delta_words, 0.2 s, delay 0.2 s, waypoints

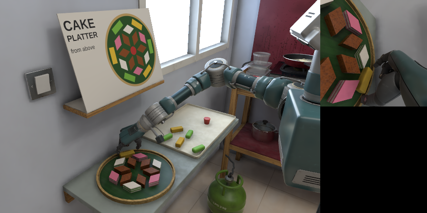R -136 615 885, -17 91 38, -91 0 -41, 49, tips 15 3 125, 15 90 125, 6 44 74, -10 40 66, -21 39 60. Base. Camera 666, 0 42 91, 100 -1 0

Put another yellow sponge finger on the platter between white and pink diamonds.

R right 28 up 15 away 5 tipnear 1 cw 8 tipleft 1 close 1t500500500i500500500m500500499r500500500l500500500 B500500500
